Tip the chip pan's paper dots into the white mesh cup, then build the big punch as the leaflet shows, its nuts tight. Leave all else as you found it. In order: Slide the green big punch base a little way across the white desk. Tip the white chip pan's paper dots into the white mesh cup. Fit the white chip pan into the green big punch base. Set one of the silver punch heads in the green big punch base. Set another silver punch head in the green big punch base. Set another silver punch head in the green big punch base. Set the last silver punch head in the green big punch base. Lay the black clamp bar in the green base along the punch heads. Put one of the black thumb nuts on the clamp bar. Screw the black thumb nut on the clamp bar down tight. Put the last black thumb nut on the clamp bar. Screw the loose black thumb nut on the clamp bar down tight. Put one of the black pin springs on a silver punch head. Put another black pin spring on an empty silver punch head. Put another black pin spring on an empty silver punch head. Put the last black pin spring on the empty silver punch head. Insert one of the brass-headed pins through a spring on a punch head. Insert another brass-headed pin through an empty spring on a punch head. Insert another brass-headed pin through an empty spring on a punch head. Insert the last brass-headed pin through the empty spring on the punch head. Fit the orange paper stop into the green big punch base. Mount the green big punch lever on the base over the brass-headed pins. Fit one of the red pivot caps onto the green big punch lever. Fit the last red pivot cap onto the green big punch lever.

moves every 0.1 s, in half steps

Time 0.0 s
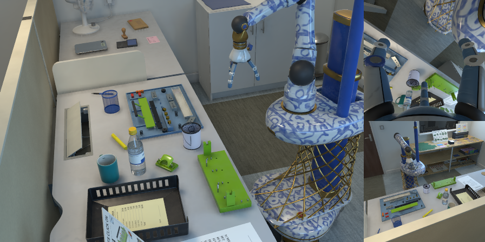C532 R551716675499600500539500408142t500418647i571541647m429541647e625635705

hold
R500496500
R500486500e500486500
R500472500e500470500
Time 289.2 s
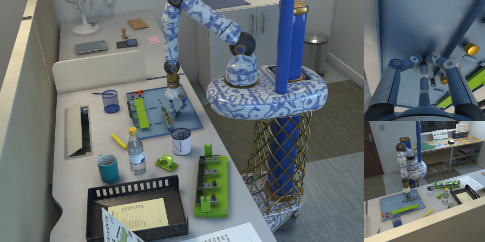C532 R475768691500600500400500494009t500487646i511506646m488506647e489625690

hold
R500490500
R500478500
R500466500
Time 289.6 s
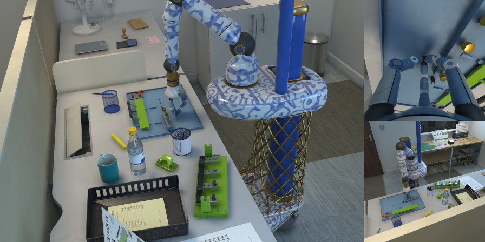C532 R475765691500600500400500494009t500487646i511506646m488506647e490623690

R501462502
R500474500
hold
hold
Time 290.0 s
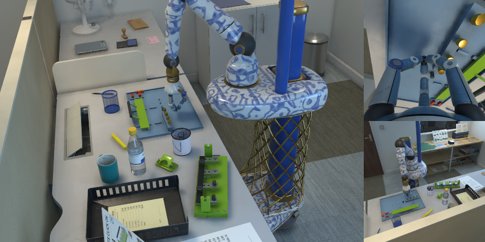C532 R475760691500600500400500494009t500487646i511506646m488506647e494619691

hold
hold
R502482493500498500500
R505462486500496500500
R508436477500492500500
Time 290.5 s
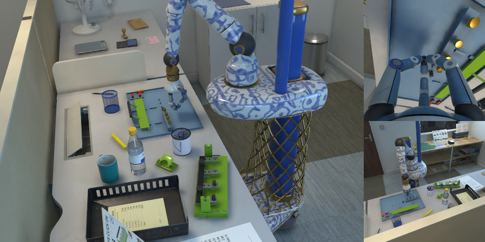C532 R476757690500600500400500493009t500487646i511506646m488506647e497615691

R508418464500486500500e572440497
R512424445499480498500e565448487
R510442426499474498500e545460470
R507470404499468498500e515478457
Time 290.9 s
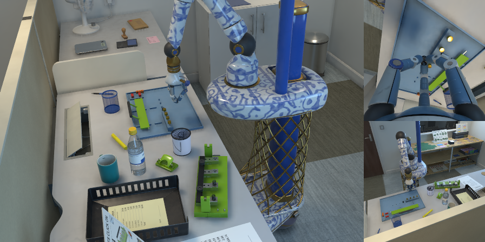C532 R478741679500600501402500479009t500487646i511506646m488506647e510604687

R508488388499462498500e496492446
R514498383500462500500i495498498m506496497e488500442
R518500383498460501500e486502441
R525500385497460500500e489502441
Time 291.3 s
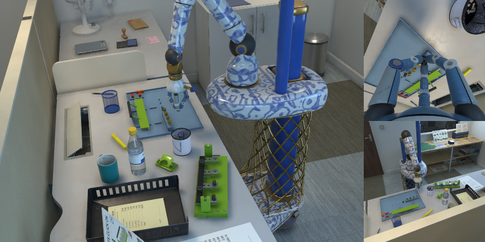C532 R480740654500600501412500453009t500487646i511506647m488506647e508603674

R530500384499460498500e492504439
R536500387499460498500e495508439
R540500389497460500500e496508441
R544500391498462501500e498510442
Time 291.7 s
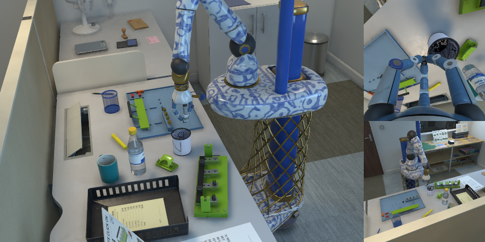C532 R487740633500600501427501431009t500487646i511506647m488506647e507604660

R547500391500462500500e498514442
R548500393499460498500
R550500392497460500500
R552500391497460500500
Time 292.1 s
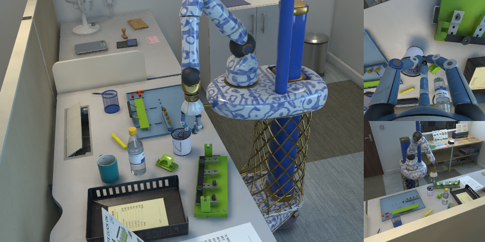C532 R498740606500600501453500411009t500487646i511506647m488506647e507608647

R552500391500460500500
R550502389500460500500
R548504393499460498500
R543518407497466500500
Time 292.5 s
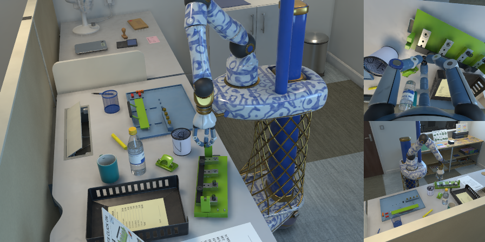C532 R509740583500600501481501402009t500487646i511506647m488506647e507614633

R533534424497472500500
R523550444498480501500
R513560461498486501500
R510552476497490500500
